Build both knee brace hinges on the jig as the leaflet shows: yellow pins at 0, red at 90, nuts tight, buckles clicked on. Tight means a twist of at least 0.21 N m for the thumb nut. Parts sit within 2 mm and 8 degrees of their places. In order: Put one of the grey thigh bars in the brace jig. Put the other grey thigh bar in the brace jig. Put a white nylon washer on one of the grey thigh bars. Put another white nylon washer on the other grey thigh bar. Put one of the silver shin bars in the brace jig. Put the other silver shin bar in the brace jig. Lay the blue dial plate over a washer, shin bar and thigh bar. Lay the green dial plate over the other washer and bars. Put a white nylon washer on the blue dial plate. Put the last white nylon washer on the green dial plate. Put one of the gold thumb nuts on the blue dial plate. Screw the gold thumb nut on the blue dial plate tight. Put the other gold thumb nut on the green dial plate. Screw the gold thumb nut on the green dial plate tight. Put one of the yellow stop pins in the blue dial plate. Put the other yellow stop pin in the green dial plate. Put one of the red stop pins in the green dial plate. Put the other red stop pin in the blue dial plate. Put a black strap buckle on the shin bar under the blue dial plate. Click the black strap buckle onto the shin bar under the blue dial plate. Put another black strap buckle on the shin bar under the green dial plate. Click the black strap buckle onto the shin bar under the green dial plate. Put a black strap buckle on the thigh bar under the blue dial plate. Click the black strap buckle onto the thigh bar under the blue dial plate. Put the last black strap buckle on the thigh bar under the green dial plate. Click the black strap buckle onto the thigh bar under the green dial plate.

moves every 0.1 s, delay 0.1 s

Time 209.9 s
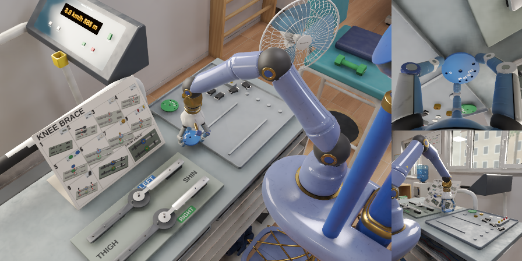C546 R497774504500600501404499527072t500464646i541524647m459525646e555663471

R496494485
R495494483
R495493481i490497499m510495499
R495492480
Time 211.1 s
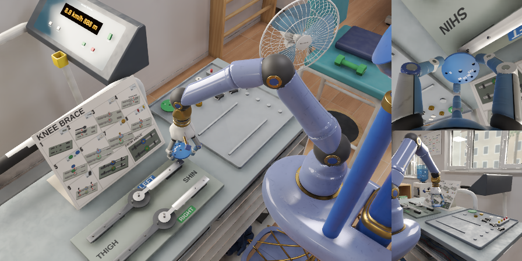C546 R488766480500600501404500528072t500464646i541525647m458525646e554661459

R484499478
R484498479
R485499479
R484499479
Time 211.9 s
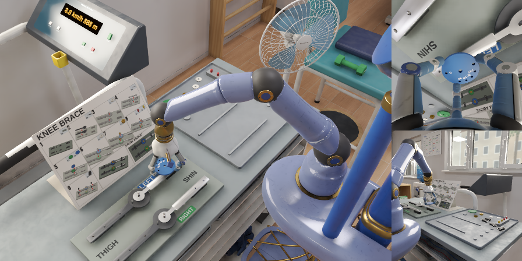C546 R475765461501600501404500528072t500464646i541525647m458525646e546667452

R484498480
R485498479
R485499479
R484499480
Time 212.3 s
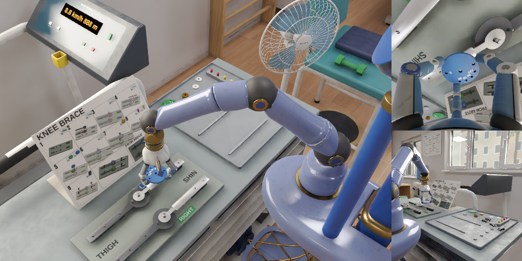C546 R468765452501600501404501528072t500464646i541525647m458525646e542671448

R486500482m510497499
R488501484
R490501487
R492501490
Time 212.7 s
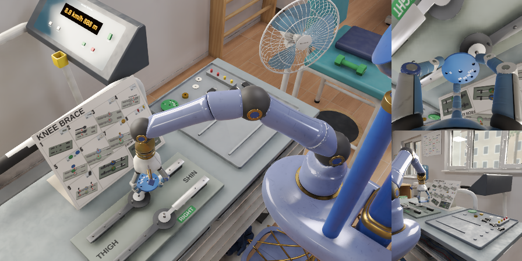C546 R462765444501600501404500528072t500464646i541525647m458525646e538677444

R492502491
R492502491
R493502492
R494502493
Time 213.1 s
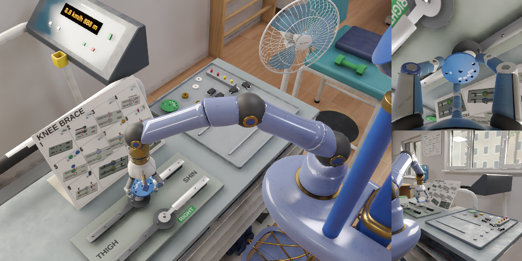C546 R458765440501600501404500528072t500465646i541525647m458525646e535681442

R494501494
R495501495
R497500496
R498500497
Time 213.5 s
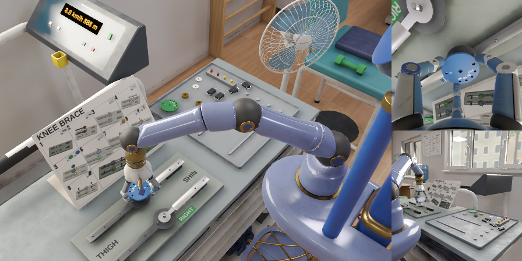C546 R455766437501600501404500528072t500465646i541525647m458525646e533684441

hold
hold
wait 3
R500500500
R501501500
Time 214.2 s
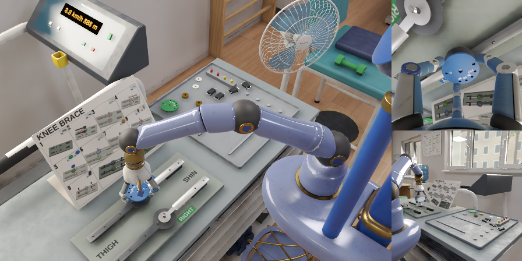C546 R455766436500600501404500528072t500465646i541525647m458525646e533685441

R501502500
R501502500
hold
hold
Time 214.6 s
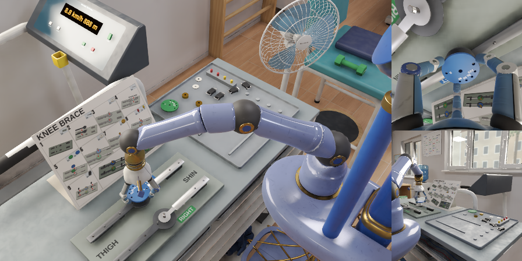C546 R455767436500600501404500528072t500465646i541525647m458525646e533685441

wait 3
R501500501
hold
hold
R501501501
hold
R500499500t500503500m510495499
